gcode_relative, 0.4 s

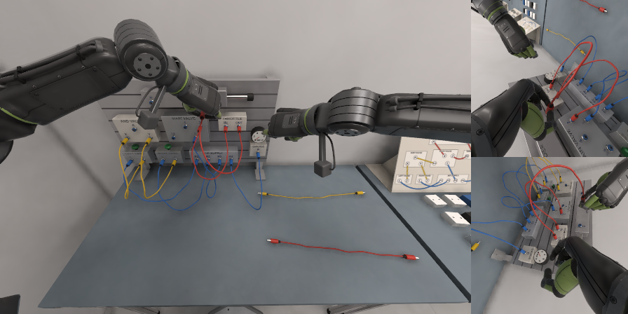R 517 -141 1176, 67 -23 -71, 32 95 0, 8, tips 17 30 107, 18 64 108, 6 43 74, -10 41 65, -21 39 59. L 536 93 1237, 69 23 -69, -6 97 25, 4, tips 17 -32 106, 18 -56 109, 6 -45 64, -11 -43 57, -22 -42 52. Base. Head 0 40. Camera 108 0 1442, 76 0 -65, 0 -100 0

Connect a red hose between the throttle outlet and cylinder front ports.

T1 G91 G1 X-24.6 Y-39.5 Z-8.2 A-0.2 B0.3 C-7.4 S8.9
T2 G91 G1 X36.8 Y-25.9 Z0.0 A0.4 B0.9 C-1.9 S0.5
